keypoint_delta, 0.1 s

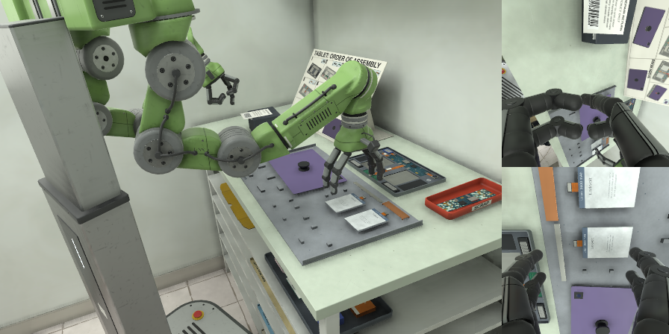R 204 479 819, -1 100 0, -94 -1 -34, 117, tips 19 -65 147, 18 68 147, -18 68 147, -18 -68 147. L -114 362 1244, 49 87 -1, 86 -48 19, 0, tips 0 0 147, 18 -11 108, -18 -11 108, -18 11 109. Base. Camera 540, -6 45 89, 99 12 0

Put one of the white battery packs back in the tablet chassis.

R491503490483499494515499505t500507500i500489499m500490499r500510499 L500500500t500500500i500500500m500500500r500500500 B500500500
